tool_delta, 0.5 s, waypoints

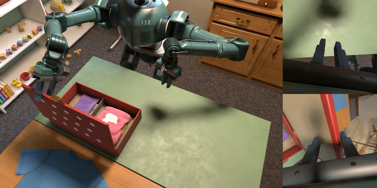R -381 653 488, -33 71 -63, -33 -71 -62, 45. L 107 775 657, -3 100 -6, -72 2 70, 21. Base. Camera 946, -1 79 61, 100 1 0

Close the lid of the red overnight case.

R499481476500500500493 L500500500 B500500500
